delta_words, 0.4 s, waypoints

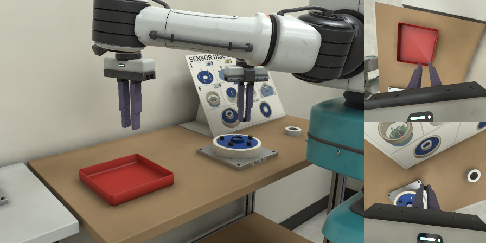R 199 311 1088, 1 100 0, 99 -1 11, 12. L -132 264 865, 0 100 0, -84 0 54, 22. Base. Camera 1236, 0 29 96, 100 0 0

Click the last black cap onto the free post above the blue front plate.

R left 36 down 5 near 62 tipaway 0 close 12 L right 0 tipaway 0 B500500500
